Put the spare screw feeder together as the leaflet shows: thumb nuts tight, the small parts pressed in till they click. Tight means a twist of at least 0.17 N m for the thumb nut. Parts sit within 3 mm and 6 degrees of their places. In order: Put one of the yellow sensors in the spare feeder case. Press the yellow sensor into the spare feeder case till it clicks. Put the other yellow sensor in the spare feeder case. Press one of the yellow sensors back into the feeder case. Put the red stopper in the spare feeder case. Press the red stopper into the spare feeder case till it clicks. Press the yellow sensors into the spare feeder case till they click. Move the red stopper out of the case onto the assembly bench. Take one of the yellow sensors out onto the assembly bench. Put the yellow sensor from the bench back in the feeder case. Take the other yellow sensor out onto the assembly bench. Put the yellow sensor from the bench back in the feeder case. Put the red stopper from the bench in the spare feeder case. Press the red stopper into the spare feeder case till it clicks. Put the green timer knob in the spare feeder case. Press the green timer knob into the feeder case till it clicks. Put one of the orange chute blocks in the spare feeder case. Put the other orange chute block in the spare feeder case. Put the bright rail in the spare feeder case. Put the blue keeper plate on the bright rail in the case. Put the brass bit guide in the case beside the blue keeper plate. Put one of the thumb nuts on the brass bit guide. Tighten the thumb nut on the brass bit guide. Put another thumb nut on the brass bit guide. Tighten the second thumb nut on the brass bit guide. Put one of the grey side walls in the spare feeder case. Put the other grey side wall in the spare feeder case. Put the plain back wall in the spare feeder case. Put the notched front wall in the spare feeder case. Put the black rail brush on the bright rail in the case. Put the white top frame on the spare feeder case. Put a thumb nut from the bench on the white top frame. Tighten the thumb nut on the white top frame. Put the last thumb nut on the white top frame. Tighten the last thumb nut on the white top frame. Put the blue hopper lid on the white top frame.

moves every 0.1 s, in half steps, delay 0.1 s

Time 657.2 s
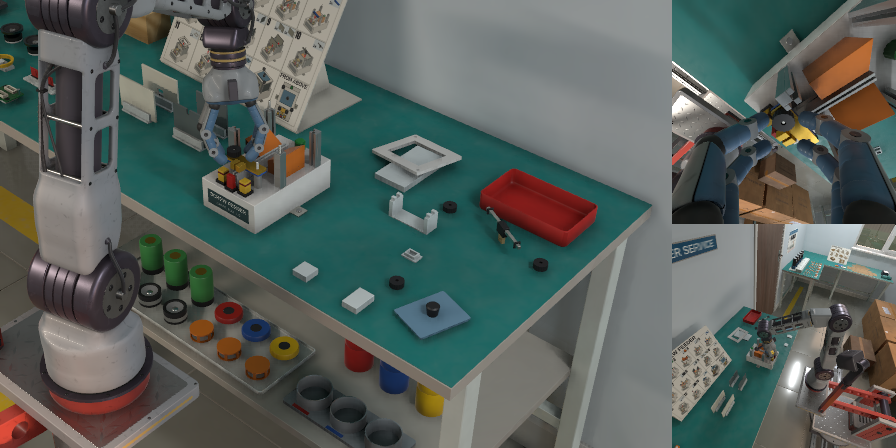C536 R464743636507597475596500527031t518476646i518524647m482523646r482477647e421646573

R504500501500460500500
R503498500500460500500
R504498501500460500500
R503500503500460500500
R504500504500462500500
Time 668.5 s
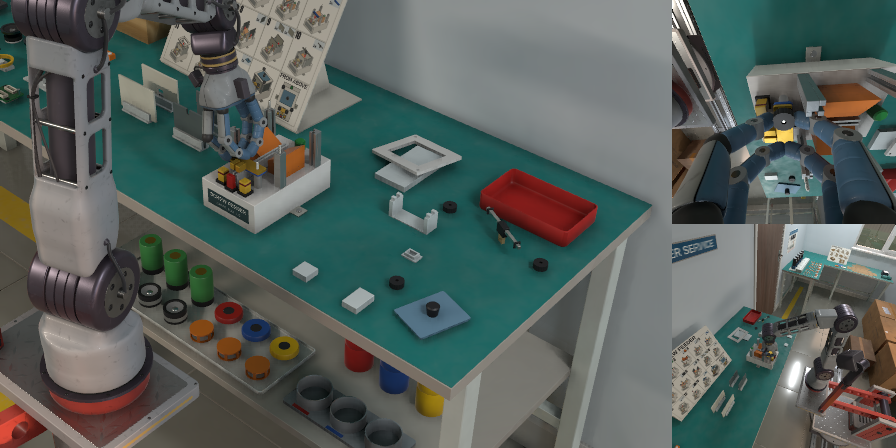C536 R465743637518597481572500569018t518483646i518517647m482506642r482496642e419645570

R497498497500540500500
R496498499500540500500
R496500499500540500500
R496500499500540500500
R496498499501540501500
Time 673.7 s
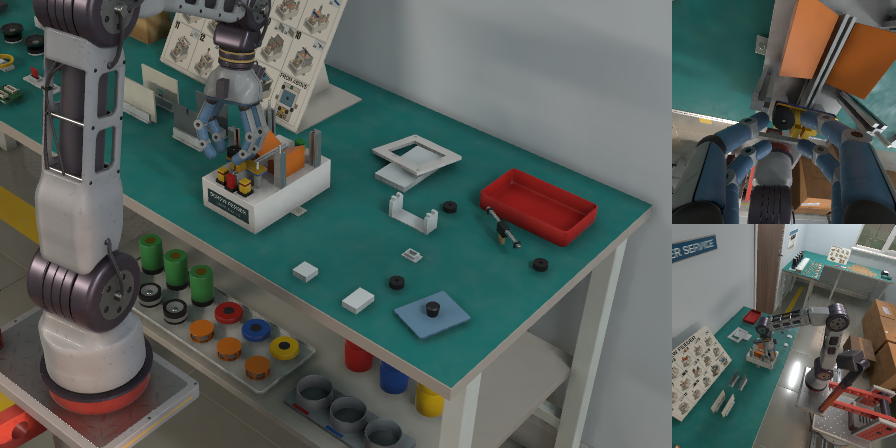C536 R461743636492597475595499468034t519477647i518526647m482523646r482477647e423646575

R506502500500458500500
R504502498500458500500i500499500
R503502500499458501500
R503500500500460500500i500499499
R504500501500460500500i500499499
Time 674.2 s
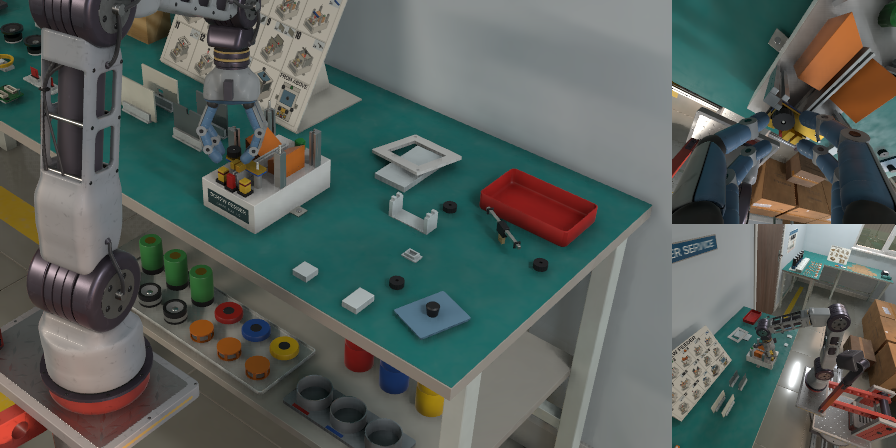C536 R462743636501597474600500503033t519477647i518525648m482523646r482477647e422646575

R506500500500460500500i500499499
R504502501500460500500
R504500501500460500500
R503500503500460500500
R504500501500460500500
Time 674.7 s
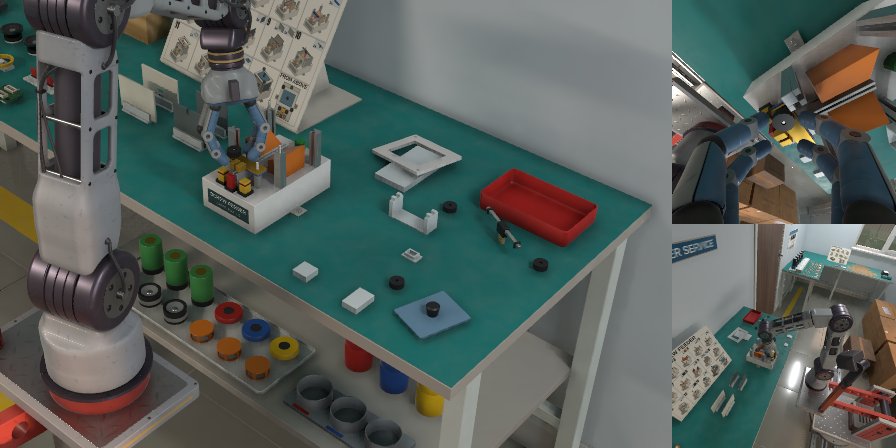C536 R464743636510597476593500537031t519477647i518524646m482523646r482477647e420646573

R504500501500460500500
R506500502500460500500
R504500504500460500500
R503500503500462500500
R501500501500468500500
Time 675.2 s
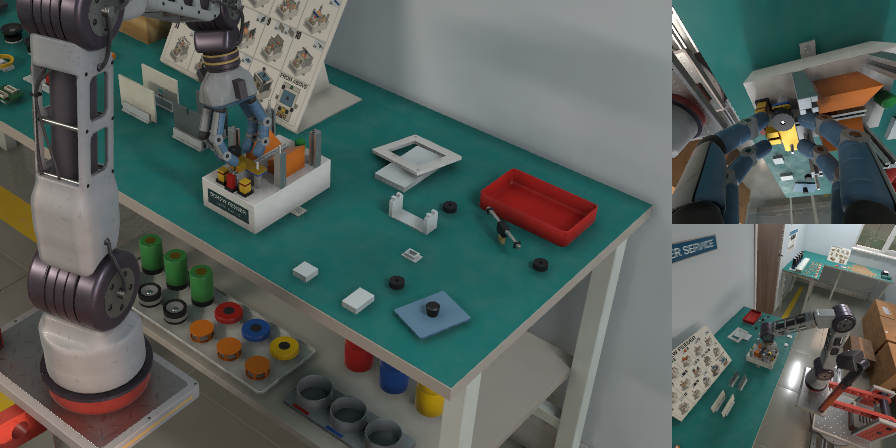C536 R465743637517597481575500566031t519477647i518524646m482523646r482477647e419645570

R501500501500476500500
R501500501500486500500
Rr500503499
hold
Rr500505499
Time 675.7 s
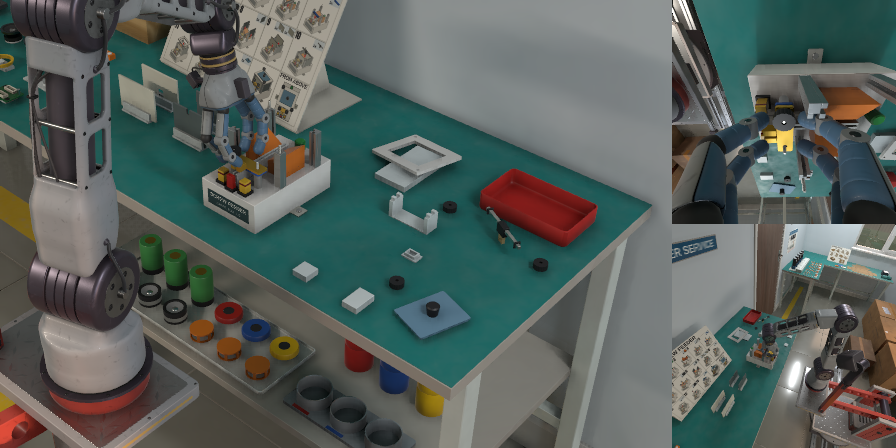C536 R465743637520597483565500576031t519477647i518524646m482523646r482474647e418645568

hold
Rt500502500i500499500m500499500r500503499
Rt500506500i500495500m500496500r500502499
Ri500492500m500492500r500501499
Rt500505500m500491501
Rt500501500i500495500m500496500r500501500
Rt500502500i500498500
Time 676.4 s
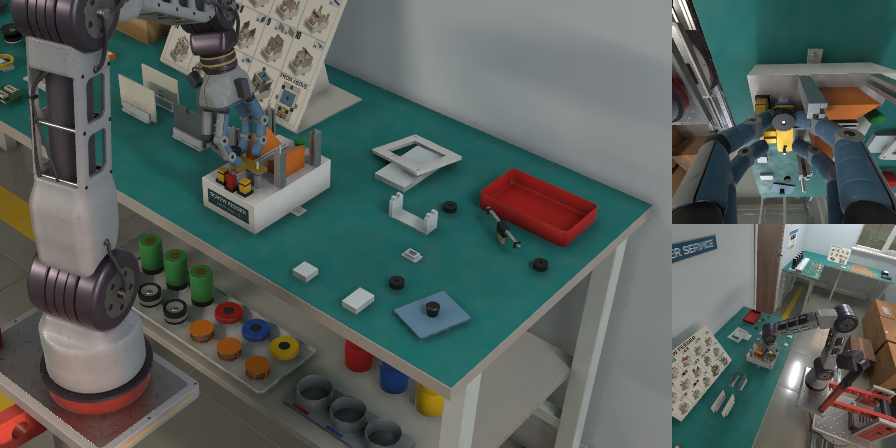C536 R465743637520597483565500576022t519481647i518519647m482515647r482473647e418645568

Rt500510496i500487495m500489495r500514496
Rt500519492i500475488m500478489r500526490
Rt500524488i500467482m500472484r500534485
R501500501500504500500t500522489m500481489
R500498503501510499500t500520490i500466482m500493496
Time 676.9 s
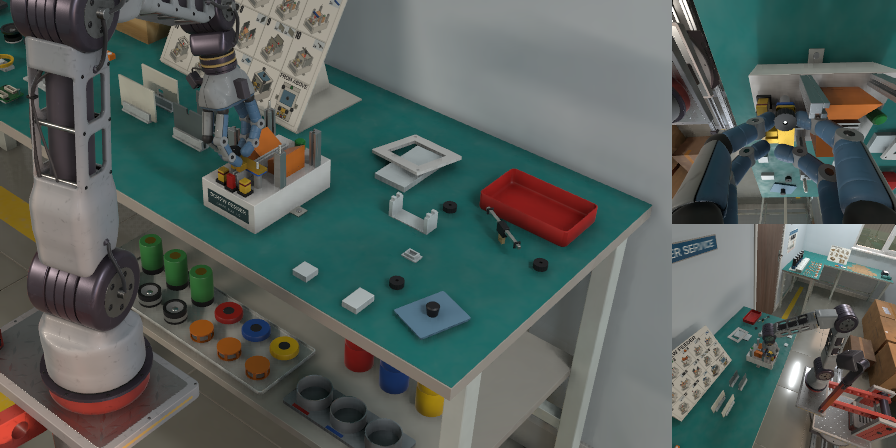C536 R465743637520596483566500575018t519485646i518519647m482490633r482476646e418645568

R500498503503522500500i500466483m500501502r500531486
R500498503503530500500
R500498503500536500500
R500498503500538500500r500526489
R499498499500540500500m500496499r500523489
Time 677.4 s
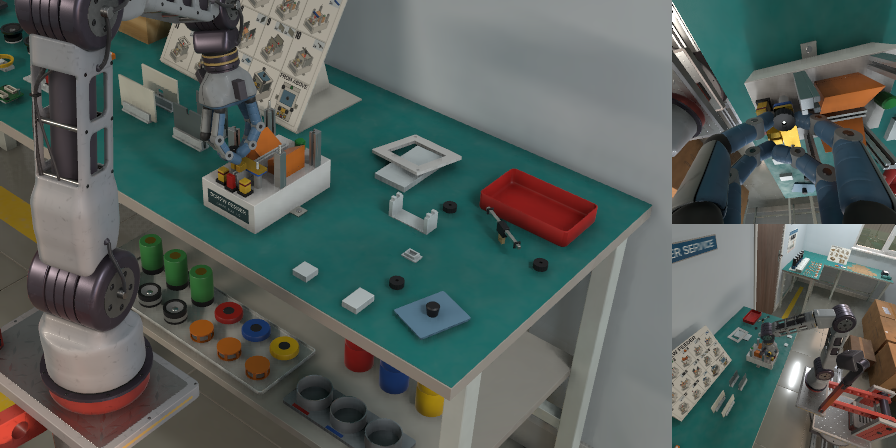C536 R465743637515597478583500556018t519483646i518517646m482497638r482487643e419645571

R496498499500540500500m500492495
R497498500500542500500
R497498500500542500500
R497498500501542499500
R496500502500540500500
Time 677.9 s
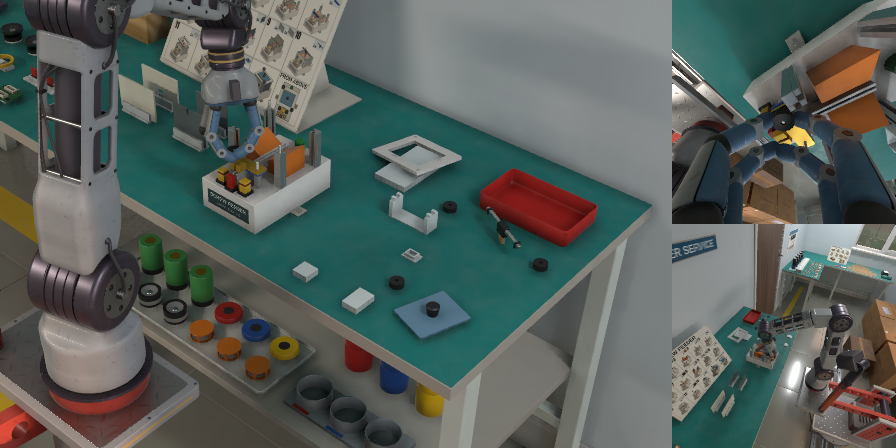C536 R463743636507596475597500525018t519483646i518517646m482498638r482488643e421646574

R496500502500540500500
R497500500500542500500
R496500499500542500500
R496500499500542500500
R494500500500542500500
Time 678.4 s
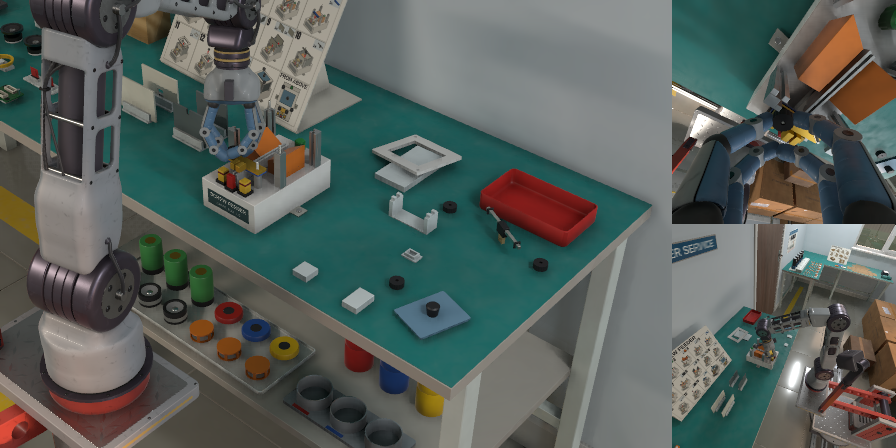C536 R462743636498597474600499490018t518483646i518516646m482498638r482488643e423646575

R494502500501542501500
R496502502500540503500
R496502502499540501500
R496502502499540501500
R496502502500540500500
